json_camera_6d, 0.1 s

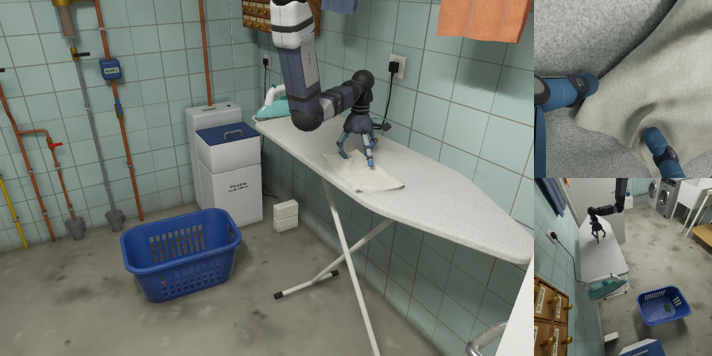R 308 -84 1356, 2 88 47, -98 12 -18, 61, tips 0 -38 146, 114 0 129, 0 39 146, -114 0 129. Base. Camera 1466, -2 -88 -47
{"arm": {"position": [0.308, -0.084, 1.356], "rotation": [0.210, 0.456, -0.865, -0.977, 0.118, -0.176], "gripper": 0.061, "thumb": [0.000, -0.038, 0.146], "index": [0.114, 0.000, 0.129], "middle": [0.000, 0.039, 0.146], "ring": [-0.114, 0.000, 0.129]}, "base": [0.000, 0.000, 0.000]}

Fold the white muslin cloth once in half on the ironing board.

{"arm": {"position": [0.315, -0.087, 1.357], "rotation": [0.210, 0.462, -0.862, -0.977, 0.127, -0.171], "gripper": 0.062, "thumb": [0.000, -0.038, 0.146], "index": [0.115, 0.000, 0.129], "middle": [0.000, 0.039, 0.146], "ring": [-0.115, 0.000, 0.129]}, "base": [0.000, 0.000, 0.000]}
